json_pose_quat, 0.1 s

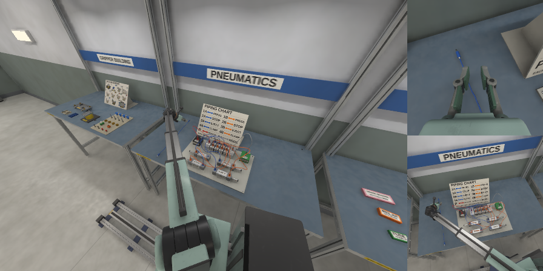R 456 -953 93, -36 -65 -67, -87 49 0, 24. Base. Camera -22 88 852, 20 -74 -65, -96 -27 0
{"arm": {"position": [0.456, -0.953, 0.093], "rotation": [0.349, 0.463, -0.789, 0.204], "gripper": 0.024}, "base": [0.000, 0.000, 0.000]}

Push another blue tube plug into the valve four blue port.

{"arm": {"position": [0.472, -0.982, 0.074], "rotation": [0.353, 0.546, -0.708, 0.277]}}
